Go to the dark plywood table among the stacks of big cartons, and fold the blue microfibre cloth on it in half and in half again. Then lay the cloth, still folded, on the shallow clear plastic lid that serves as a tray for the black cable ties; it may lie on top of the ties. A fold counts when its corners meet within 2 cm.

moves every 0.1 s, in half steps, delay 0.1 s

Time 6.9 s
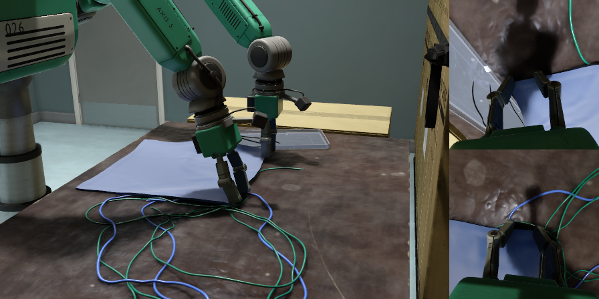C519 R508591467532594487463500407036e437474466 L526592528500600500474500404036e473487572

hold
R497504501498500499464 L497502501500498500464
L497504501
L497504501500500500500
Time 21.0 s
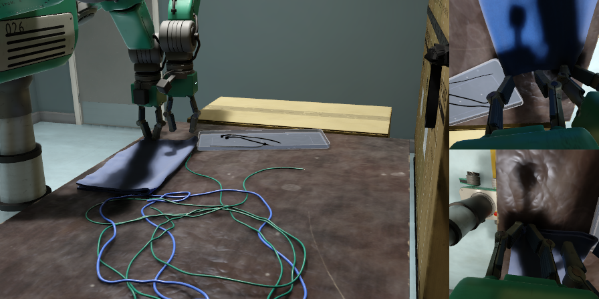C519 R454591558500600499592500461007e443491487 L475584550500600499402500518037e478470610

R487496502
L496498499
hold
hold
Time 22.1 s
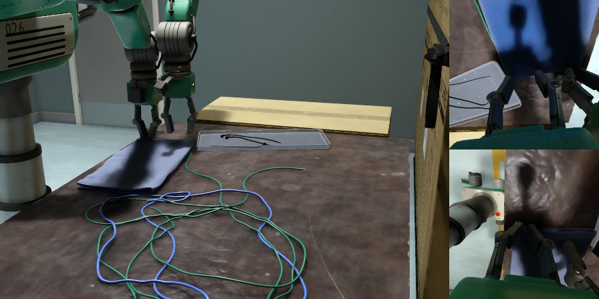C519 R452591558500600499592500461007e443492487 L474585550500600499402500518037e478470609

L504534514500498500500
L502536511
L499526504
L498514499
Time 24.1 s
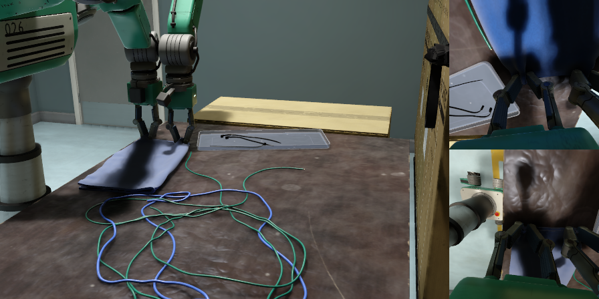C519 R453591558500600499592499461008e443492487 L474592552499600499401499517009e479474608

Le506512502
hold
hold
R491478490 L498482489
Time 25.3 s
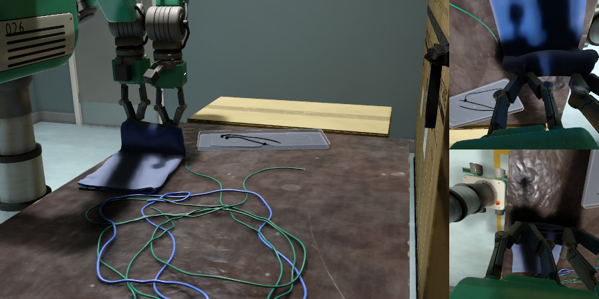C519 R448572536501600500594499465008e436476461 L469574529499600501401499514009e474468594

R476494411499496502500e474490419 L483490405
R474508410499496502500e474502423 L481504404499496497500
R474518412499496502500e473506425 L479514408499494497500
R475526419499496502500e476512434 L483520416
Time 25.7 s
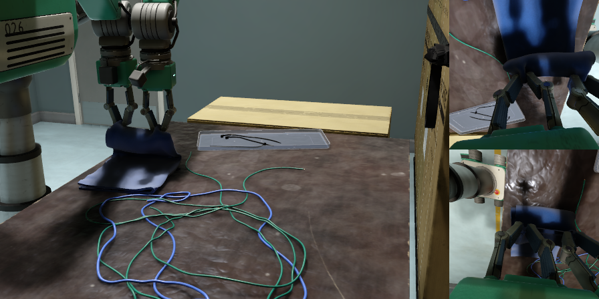C519 R444572519501600500594499467008e432474448 L466573512499600501401499511009e471472582

R480526431e478514441 L485522427498496499500
R483522447499498502500e484514456 L490518444
R487516464e488512468 L493512459
R491508484 L497504480497498497500
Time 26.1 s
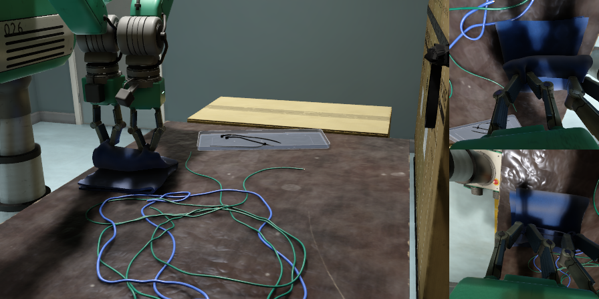C519 R441578503500600500595500469008e426477434 L462579495499600501400499509009e467480566

hold
hold
hold
hold
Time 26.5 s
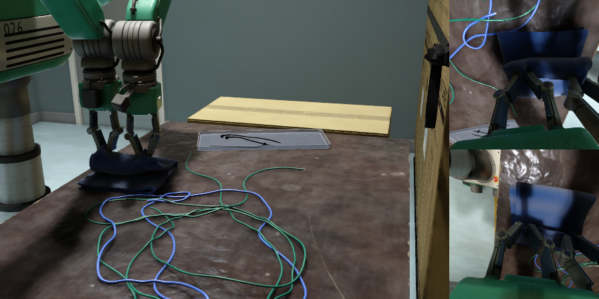C519 R440579501500600500595500469008e426477434 L461579493500600500400500508009e467481566

R498480512 L505478510
R501462526 L508460524
R503450539 L511448536
R504452548e504484525 L512448544
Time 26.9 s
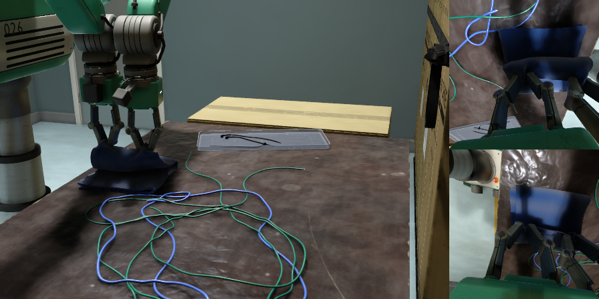C519 R441574504500600500595500469008e426473437 L462575496500600500400500508009e467475570

R509456554e510490531 L516454552
R508464556e513494534 L515462554
R506470549e512494532 L515468548
R503478539e510498525 L510474537
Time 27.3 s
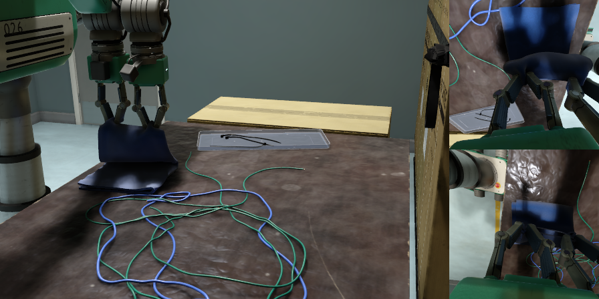C519 R444566515500600499595500469008e428470444 L465566506500600500400500508009e469468581

R500486523 L505484521
L504492508
hold
hold
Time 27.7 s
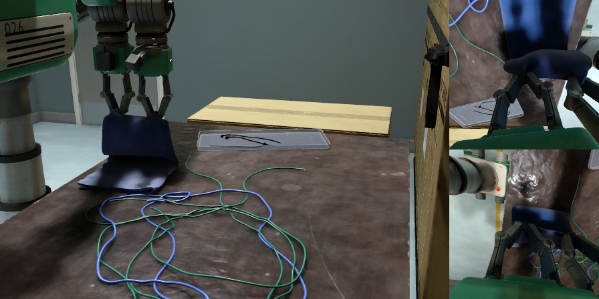C519 R445564518500600500595500469008e429470446 L466564510500600500400500508009e469467583

hold
hold
R491510490 L498508487
R490522475 L494522470e502530469
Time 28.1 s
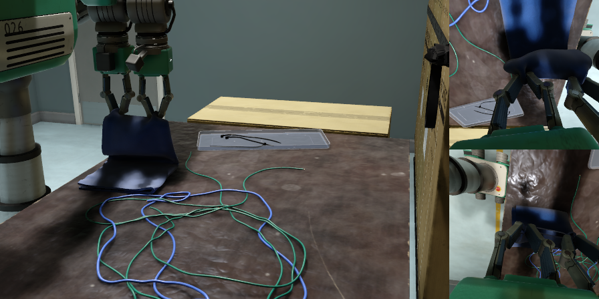C519 R444565518500600500595500469008e429470445 L465565509500600500400500508009e469468582

R487530466 L492530461
R485534463 L493532459
R486538467 L492536461
R487540472e504526482 L492538468
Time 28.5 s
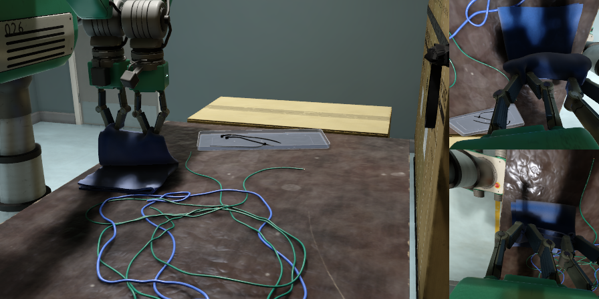C519 R443571511500600500595500469008e428472441 L464572502499600500400499508009e469473576

R488536479e506526483 L496532475
R490528486e505520487 L498526482
R494514494e502512494 L501512492
R494502500e499506496
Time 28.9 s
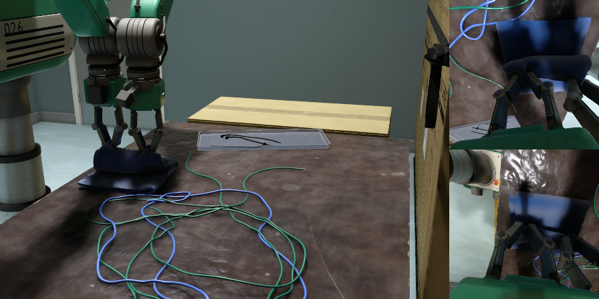C519 R442579506500600500595500469008e429477438 L462579497499600500400499508009e468479568

R494498504e501504498
Re501504498
hold
hold
R498480512 L505480510
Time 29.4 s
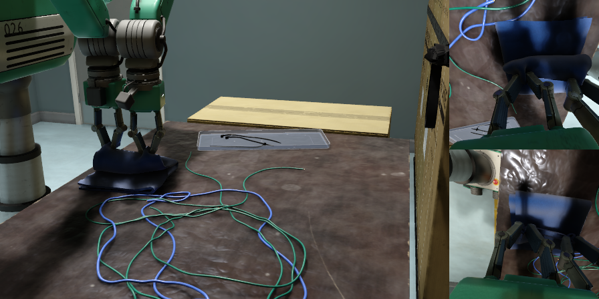C519 R442579506500600500595500469008e429477438 L462579497500600500400500508009e468479568

R499464521 L507462522
R501454532 L510450533
R504452537e501486515 L512448538
R506454544e503490520 L513454543e513474547
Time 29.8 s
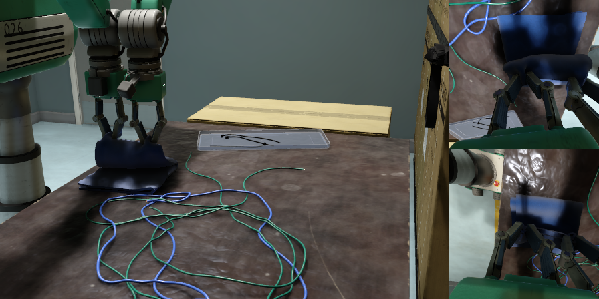C519 R443572510500600500595500469008e428472441 L463572501500600500400500508009e468472575

R507462547e507492528 L513460547
R506470544e509494529 L512468544
R502478537e509498522 L509476535
R497496514 L504494508
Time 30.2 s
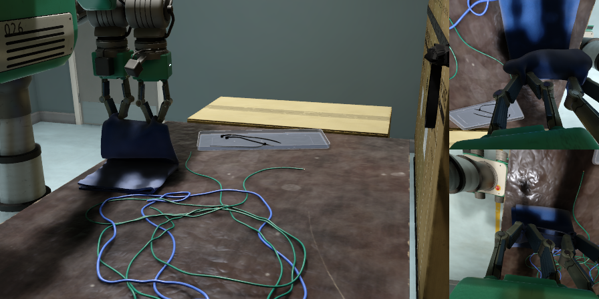C519 R445565519500600500595500469008e429470447 L466565510500600500400500508009e470468584

R491516488 L498514482
R489528471 L495526466
R487534466 L493532459
R486540467 L492538461
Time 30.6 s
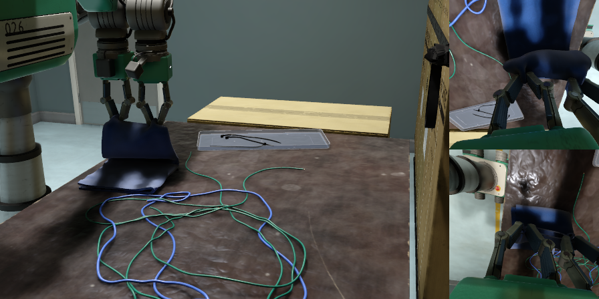C519 R444569516500600500595500469008e429472444 L465569507499600500400499508009e470472578

R486540474e505528480 L493538466
R488536481 L496534475
R490528486 L499526485
R493514495 L500512494
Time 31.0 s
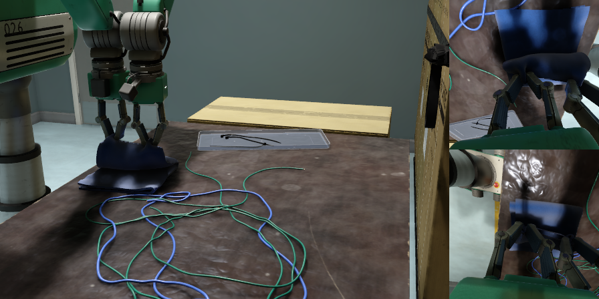C519 R443578510500600500595500469008e430476441 L463578500499600501400499508009e469478571

R493504502
R494498504 L502496501
hold
R495500502 L504498501
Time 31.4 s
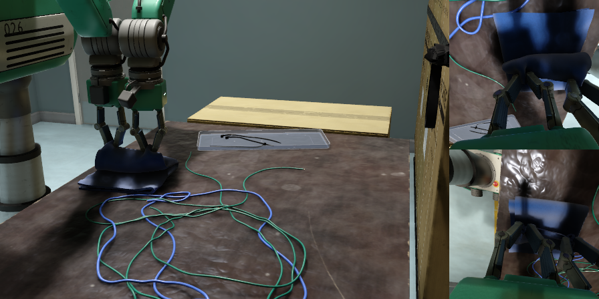C519 R442579509500600500595500469008e430476441 L463579500500600500400500508009e468478570

R495512502 L503508499
R494522498 L501520496
R491522490 L500522489e505528487
R490516481 L498514482
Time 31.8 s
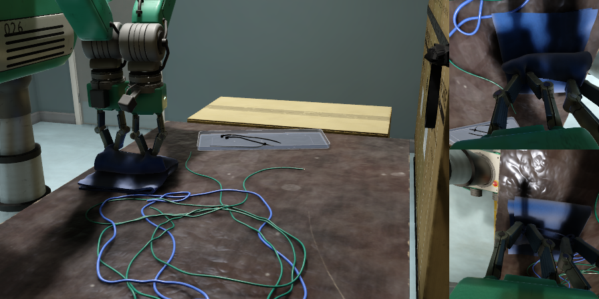C519 R442582508500600500595500469008e431478442 L463582499499600500400499508009e468480569

R487508476e492512474 L497506478
R486504478 L497500480
R489500488 L498498487
R494498498 L501496496
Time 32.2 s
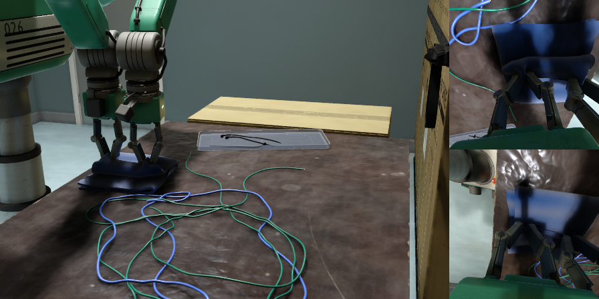C519 R441585503500600500595500469008e429479437 L462585494500600500400500508009e468484565

hold
hold
R499498504500500500500 L499496504500500500500
hold
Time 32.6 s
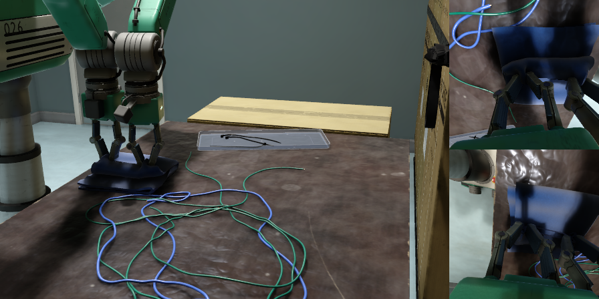C519 R441584503500600500595500469008e429479437 L462585494500600500400500508009e468484565

hold
hold
L499496504
hold
L499498502
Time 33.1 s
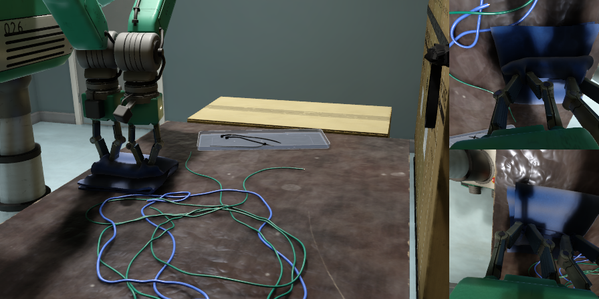C519 R441585503500600500595500469007e429479437 L461585495499600500400499509009e468483565

R499498502
hold
L499496502
hold
R497496503500500500524 L499496502500500500535
hold
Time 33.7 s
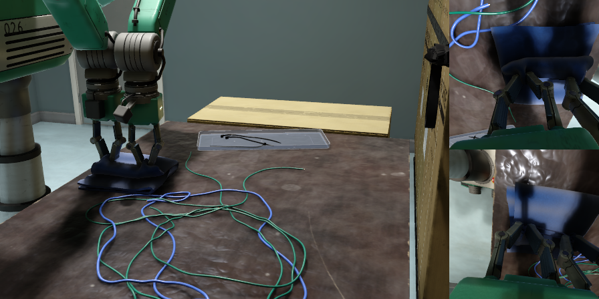C519 R441585503500600500595500469007e429479437 L461585494499600501400499509009e468484565

hold
hold
hold
hold
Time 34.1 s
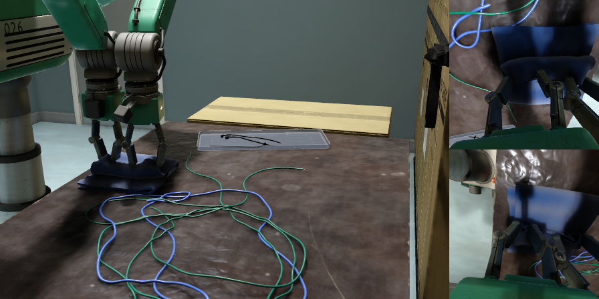C519 R441585503500600500595500469031e429479437 L461585494499600501400499508044e468484565

hold
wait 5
R497490501 L499490502
R495466502 L504464501498498499500
R491444497 L506442502
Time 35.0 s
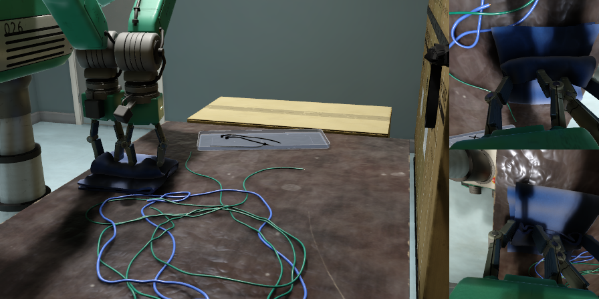C519 R441583503500600500595500469032e428477436 L462584494499600501400499508044e467482566

R486434478500504500500e458466462 L504436512
R483438452500512500500e443472440 L498448523
R480456423500518500500e429484420 L497468533
R481470404499522502500e418492414 L494488542500502500500
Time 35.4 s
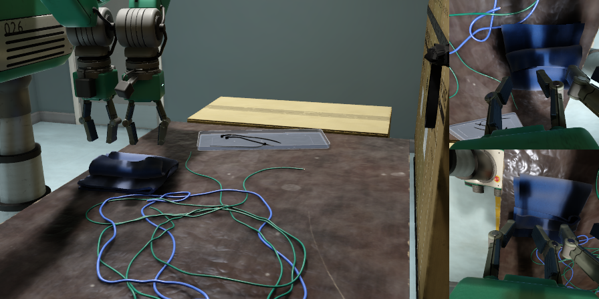C519 R438571495501600500593500464032e416470425 L462572497500600499400500508044e468474571

R484470401499528502500e410496417 L488500547500508500500
R490462409497532501500e411498428 L481504546500514500500
R493462423497532501500e421500442 L478506545500516500500
R497466437497530501500e434502458 L480506540500516500500
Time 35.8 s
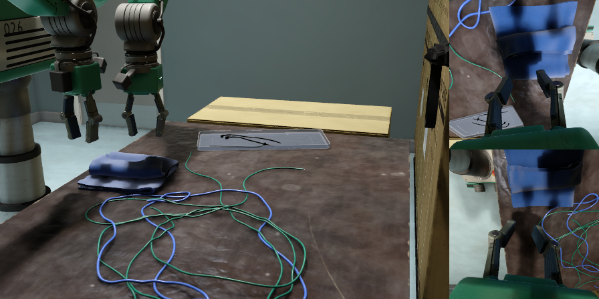C519 R435564474500600501584500445032e396470409 L460573506500600499401500515044e469471578

R500470451498526499500 L483504530502514501500
R501478466498518499500 L488504523502510501500
R500488483497508501500
L495498507
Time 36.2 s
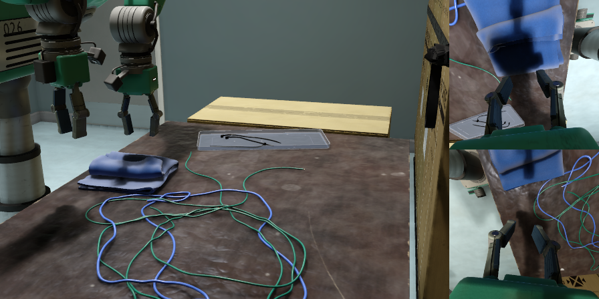C519 R435559465500600501574500432032e388470404 L457574512500600500403500524044e469470580

hold
hold
R499496504
hold
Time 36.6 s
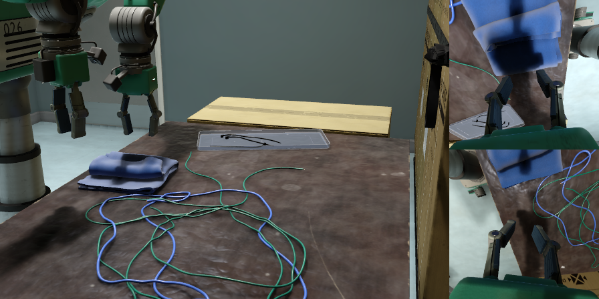C519 R435559464500600500574500432032e388469404 L456574512500600500403500523044e469470580

L501498504
hold
hold
hold
R499498496 L493516491498500499512
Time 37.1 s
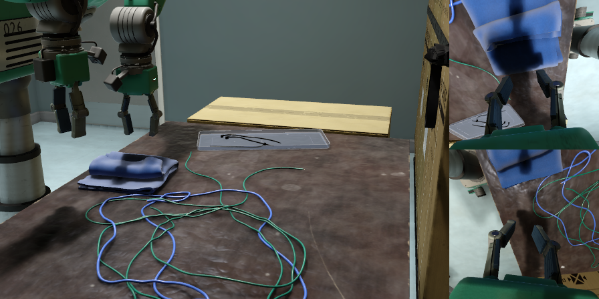C519 R435559464500600500574500432032e388469404 L457574512500600500403500523044e470470580

R500498489 L488536481e501534466
R499496485 L488550479e503544461
R501496485 L491552482e501542462
R500496487 L490542473e497540461
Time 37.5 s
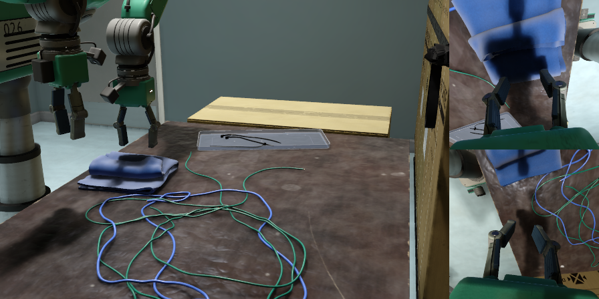C519 R435559462500600500574500432032e386470403 L455583508500600500403500523056e469477573

R500498489 L488528462
R499496491 L486510450
R500496494 L486498444
L485492442
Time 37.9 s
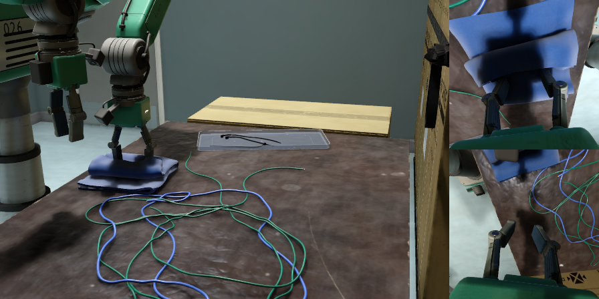C519 R435559459500600500574500432032e384471401 L453588499500600500403500523056e466483564

L484490443
L487484447e486532467
L488474451e496540475
L491458465e498518489
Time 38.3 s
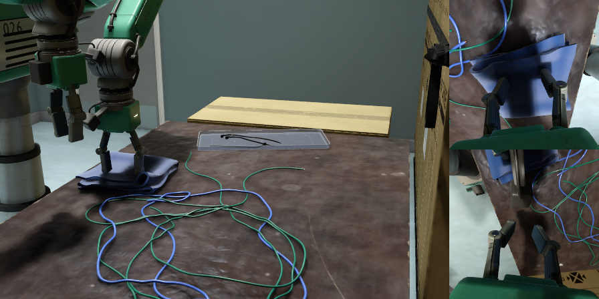C519 R436559459500600500574500432032e384471401 L450586486500600500403500524056e463488558

L495448483e496492499
L501454515
L507470545500500500500
L512484562
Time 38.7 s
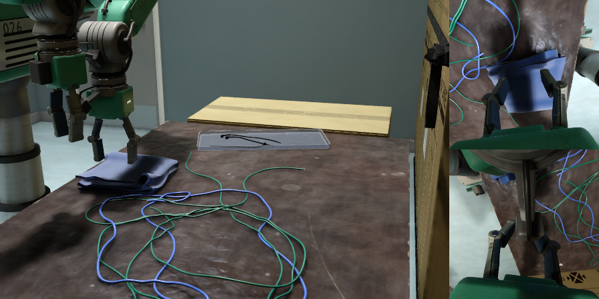C519 R435559458500600500574500432032e384471402 L449577485500600500403500523056e465483561

L513494564
L512498563e523488542
L510498563e523492542
L512498563e516482539
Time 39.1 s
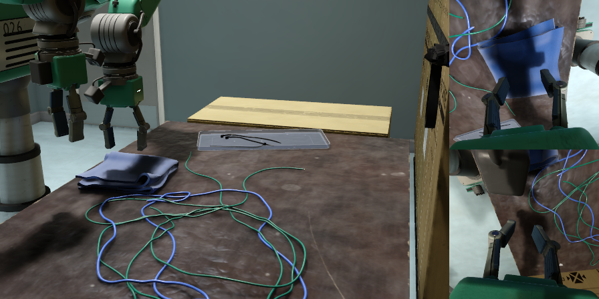C519 R436559459500600500574500432032e384471402 L452576498500600499403500523056e470478571

L512500562e509476535
L509500558e508482532
L508498549e510490531
L505498529
